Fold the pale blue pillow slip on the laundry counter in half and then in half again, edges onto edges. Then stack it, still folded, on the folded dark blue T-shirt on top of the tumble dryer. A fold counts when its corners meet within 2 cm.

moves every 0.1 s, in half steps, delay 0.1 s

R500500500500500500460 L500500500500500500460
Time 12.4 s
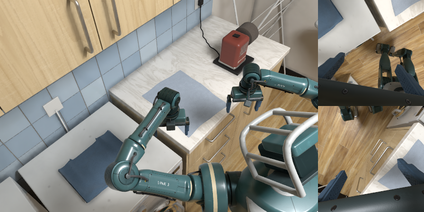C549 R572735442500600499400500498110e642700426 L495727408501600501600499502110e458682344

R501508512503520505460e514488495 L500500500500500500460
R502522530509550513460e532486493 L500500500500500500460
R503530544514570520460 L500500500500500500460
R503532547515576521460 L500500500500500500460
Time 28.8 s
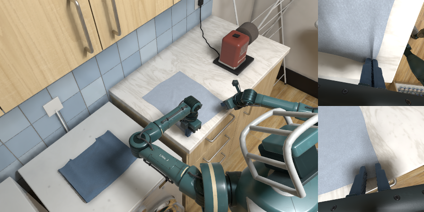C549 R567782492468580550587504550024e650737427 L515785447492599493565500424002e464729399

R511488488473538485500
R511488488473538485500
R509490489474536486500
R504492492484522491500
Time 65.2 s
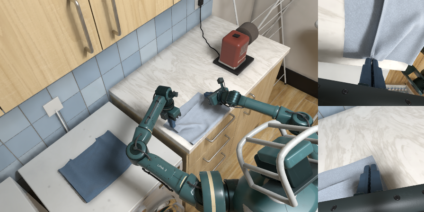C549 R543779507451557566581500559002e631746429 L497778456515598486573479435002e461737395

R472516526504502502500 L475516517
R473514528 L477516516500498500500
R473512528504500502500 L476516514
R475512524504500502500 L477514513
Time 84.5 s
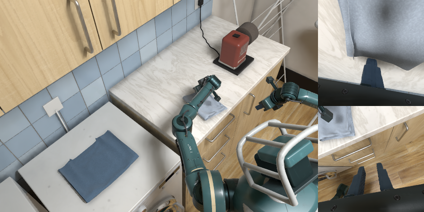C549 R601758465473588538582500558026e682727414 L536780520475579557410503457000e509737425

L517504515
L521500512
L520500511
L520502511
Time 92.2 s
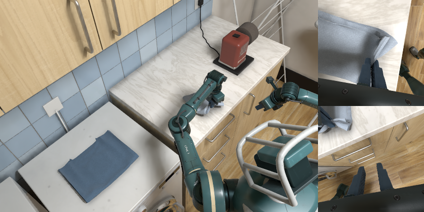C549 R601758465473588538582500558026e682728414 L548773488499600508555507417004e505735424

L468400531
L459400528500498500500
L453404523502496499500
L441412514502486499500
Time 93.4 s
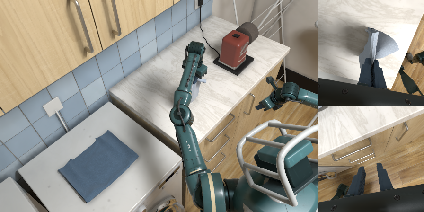C549 R601758465473588538582500558026e682728414 L525737492499599511573509432004e506715421

L500500500
hold
hold
hold
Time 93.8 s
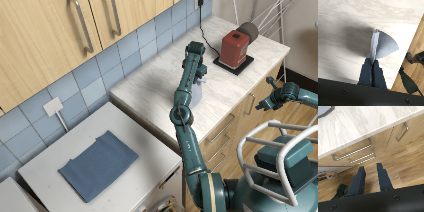C549 R601758465473588538582500558026e682728414 L525737492499599511573508432004e506715421

hold
hold
hold
hold
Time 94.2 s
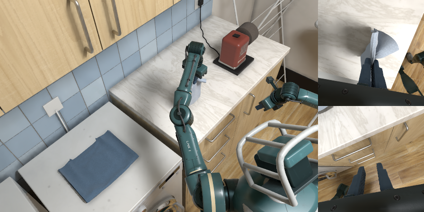C549 R601758465473588538582500558026e682728414 L525737492499599511573508432004e506715421

hold
hold
hold
hold
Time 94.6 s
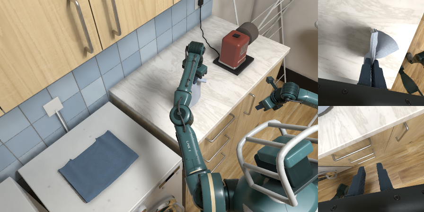C549 R601758465473588538582500558026e682728414 L525737492499599511573508432004e506715421

hold
hold
hold
hold
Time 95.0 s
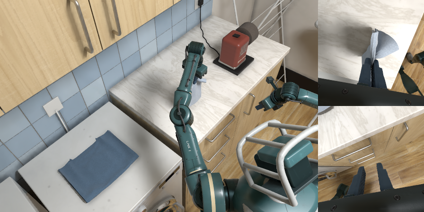C549 R601758465473588538582500558026e682728414 L525737492499599511573508432004e506715421

hold
hold
hold
hold
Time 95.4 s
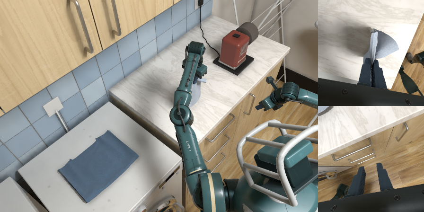C549 R601758465473588538582500558026e682728414 L525737492499599511573508432004e506715421

hold
hold
hold
hold
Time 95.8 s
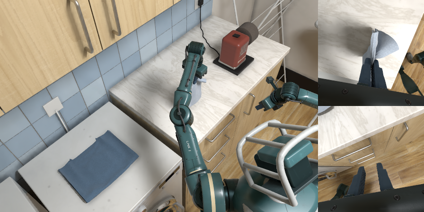C549 R601758465473588538582500558026e682728414 L525737492499599511573508432004e506715421

hold
hold
hold
hold
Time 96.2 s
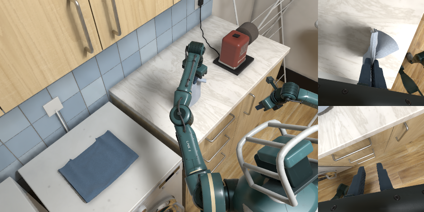C549 R601758465473588538582500558026e682728414 L525737492499599511573508432004e506715421

hold
hold
hold
hold
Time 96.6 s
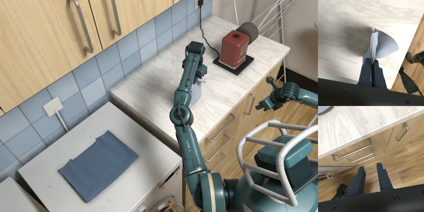C549 R601758465473588538582500558026e682728414 L525737492499599511573508432004e506715421

hold
hold
hold
hold
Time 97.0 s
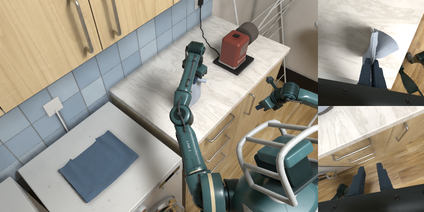C549 R601758465473588538582500558026e682728414 L525737492499599511573508432004e506715421

hold
L473500489501500502500
L444500475
L417500464504500502500
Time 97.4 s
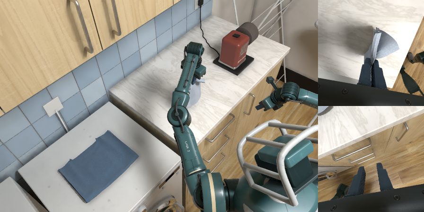C549 R601758465473588538582500558026e682728414 L522737491498599511573510432004e503715420

L405500461504500502500e405512461
L398502458502500503500e409500448
L398502458502500503500e418500447
L397500456503500505500e425506447
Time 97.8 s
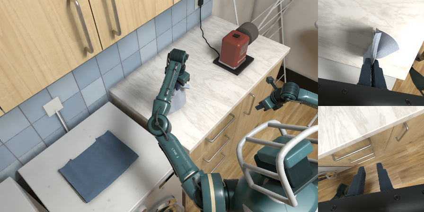C549 R601758465473588538582500558026e682728414 L501738482496599514573513433004e484717412

L397502456503500505500
L396502455502498503500
L396500455502498503500
L397500456503500505500
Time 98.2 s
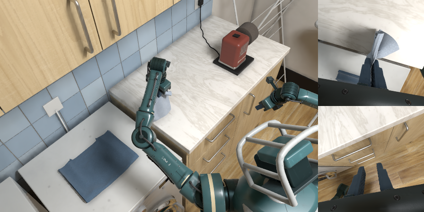C549 R601758465473588538582500558026e682728414 L479738473493598517573517433004e469720401

L397500456503500505500
L397504456503500505500
L397506456503500505500e465508449
L397510456502500506500e470506453
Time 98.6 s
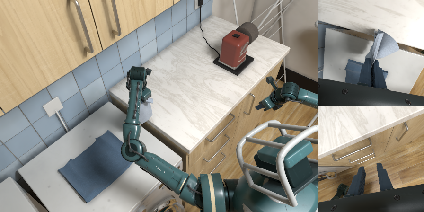C549 R601758465473588538582500558026e682728414 L457739464490598519572521434004e459723389

L395510456502500506500e474510455
L396512458502500506500e479512459
L398512458502498506500
L397514456500498507500
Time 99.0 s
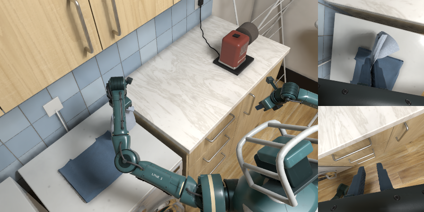C549 R601758465473588538582500558026e682728414 L435741455486597521571525434004e453725379

L396512458501500509500
L396514458503500508500
L397512456503500508500
L396514455502500506500
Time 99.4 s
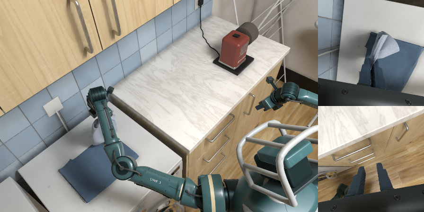C549 R601758465473588538582500558026e682728414 L413744446481596522570529435004e451727374

L400514457503500508500
L420528453503498508500
L445542448502498506500
L483552451501500504500
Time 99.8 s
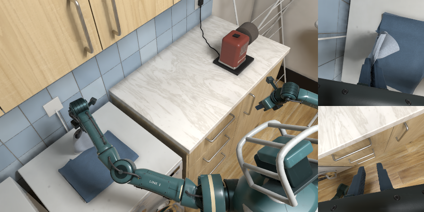C549 R601758465473588538582500558026e682728414 L393751435476594524569533436004e449730368

L517558457499500503500
L536560461
L542560462
L543556463499500498500
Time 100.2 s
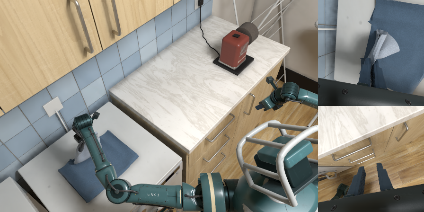C549 R601758465473588538582500558026e682728414 L397762427475594523568534436004e446736355

L543552463498500497500
L539544466497500495500
L538540467497500495500
L537536470495500493500
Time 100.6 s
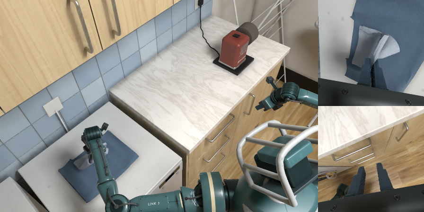C549 R601758465473588538582500558026e682728414 L406773420477595522569532435004e446740341

L537534470495500493500
L536532471495500493500e507512471
L529528475497500495500
L517516486
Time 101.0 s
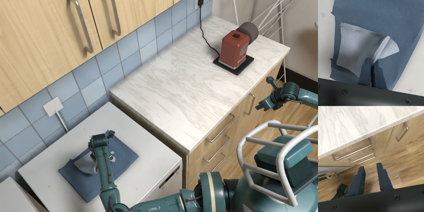C549 R601758465473588538582500558026e682728414 L413780413480596519570527434004e447741333

hold
L502500499
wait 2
L504510492499500498500
L509520484498500497500
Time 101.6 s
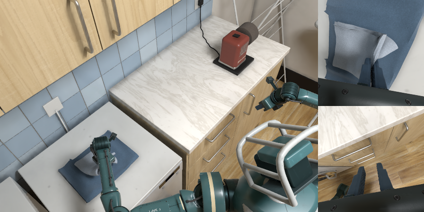C549 R601758465473588538582500558026e682728414 L415782412481597518570526434004e448742331

L508526480
L505528479
L498530479
L494530480
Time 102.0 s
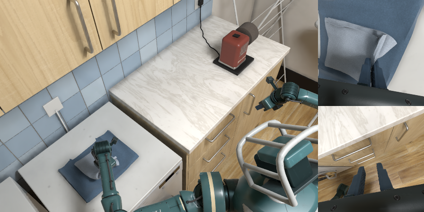C549 R601758465473588538582500558026e682728414 L416787408482597517571525434004e449743327

L488524482
L485518481
L489510488498500501500
L497504495
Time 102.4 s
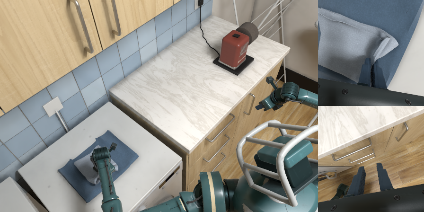C549 R601758465473588538582500558026e682728414 L414792404483597517571524434004e450743324

hold
hold
hold
L500500500500500500514
hold
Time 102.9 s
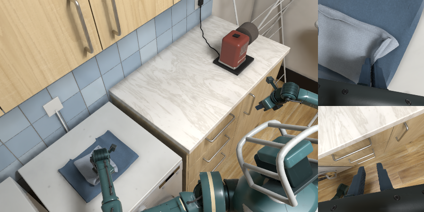C549 R601758465473588538582500558026e682728414 L414792404482597517571524434004e450743324

hold
hold
L502498499500500500506
L509496492
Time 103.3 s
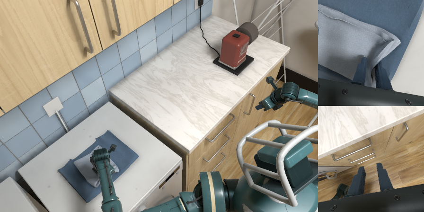C549 R601758465473588538582500558026e682728414 L414792404482597517571524434024e450743324

L516492484
L521490481
L521486481499500498531
L519472482e508508483
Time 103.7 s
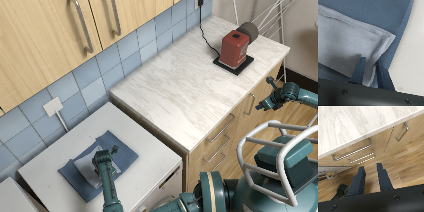C549 R601758465473588538582500558026e682728414 L418790400482597516571524433033e452743320

L517456486e505508489
L507444510e495502513
L495438535
L483438560
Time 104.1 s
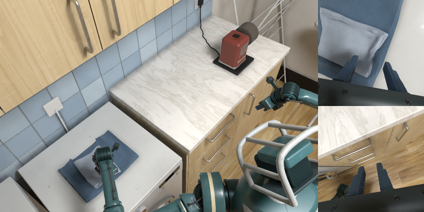C549 R601758465473588539582500558026e682728414 L419781400482597517571524433055e452744319

L477442569500500500500
L477444569
L478448564
L482460551
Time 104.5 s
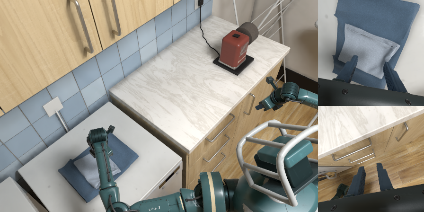C549 R601758465473588538582500558026e682728414 L414767415483597516571524433055e446739339

L487470538
L494484519
L497494507
hold
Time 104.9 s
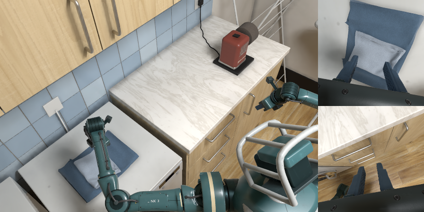C549 R601758465473588538582500558026e682728414 L413762420483597516571524433055e446738346

hold
hold
hold
hold
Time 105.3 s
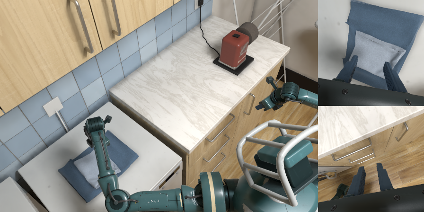C549 R601758465473588538582500558026e682728414 L413762421482597516571524433055e446738346

hold
hold
hold
hold
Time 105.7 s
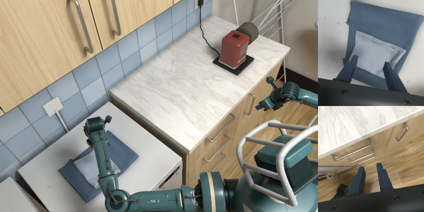C549 R601758465473588538582500558026e682728414 L413762421482597516571524433055e446738346

done
